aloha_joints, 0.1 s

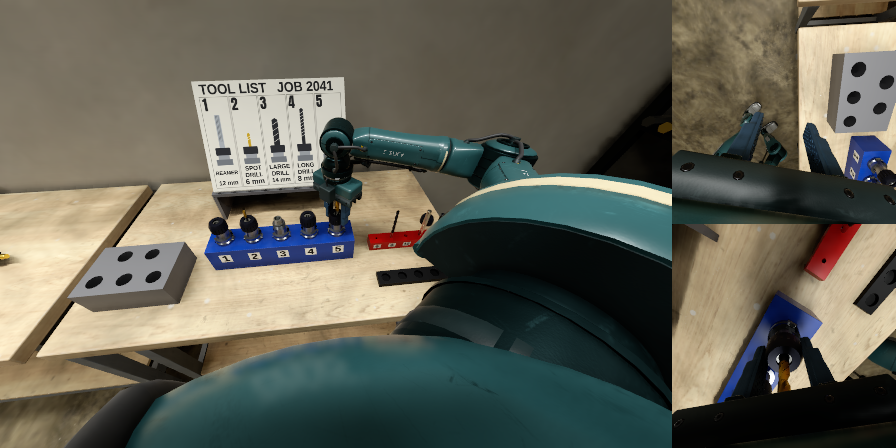R joints 58 67 -60 111 -101 95 121, 413 -326 938, 0 0 -100, -99 -17 0, 40. L joints 90 49 -77 93 -89 103 -97, 493 266 1052, 0 0 -100, 64 -77 0, 50. Torso joints 412. Base. Head -40 46. Camera 91 -52 1342, 53 -45 -72, -64 -76 0
[1.572, 0.862, -1.343, 1.617, -1.561, 1.800, -1.687, 0.45, 1.018, 1.165, -1.041, 1.941, -1.762, 1.656, 2.110, 0.36, 0.412, 0.000, 0.000, 0.000, -0.700, 0.798]

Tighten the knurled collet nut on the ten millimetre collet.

[1.572, 0.863, -1.343, 1.617, -1.561, 1.800, -1.688, 0.45, 1.016, 1.164, -1.039, 1.941, -1.763, 1.657, 2.154, 0.00, 0.412, 0.000, 0.000, 0.000, -0.699, 0.798]
